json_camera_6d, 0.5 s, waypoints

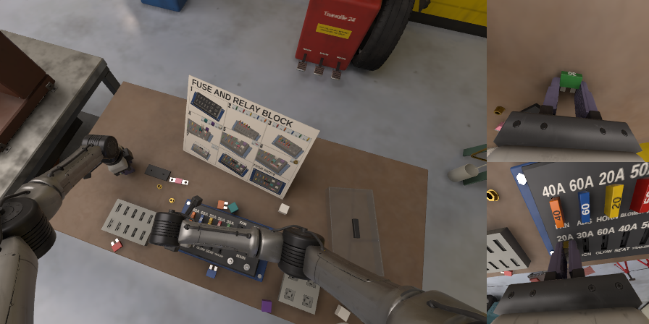R -183 227 716, 0 37 93, 95 30 -12, 8. L -433 18 860, 0 37 93, -45 -83 33, 28. Base. Head -11 69. Camera 1660, 0 -36 -93
{"right": {"position": [-0.183, 0.227, 0.716], "rotation": [0.322, -0.880, 0.349, 0.947, 0.300, -0.118], "gripper": 0.008}, "left": {"position": [-0.433, 0.018, 0.860], "rotation": [-0.893, 0.419, -0.165, -0.450, -0.830, 0.330], "gripper": 0.028}, "base": [0.000, 0.000, 0.000], "head": [-0.197, 1.199]}

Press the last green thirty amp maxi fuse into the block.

{"right": {"position": [-0.183, 0.227, 0.716], "rotation": [0.320, -0.882, 0.346, 0.947, 0.301, -0.111], "gripper": 0.019}, "left": {"position": [-0.422, 0.013, 0.814], "rotation": [-0.958, 0.276, -0.071, -0.283, -0.891, 0.356], "gripper": 0.000}, "base": [0.000, 0.000, 0.000], "head": [-0.198, 1.199]}
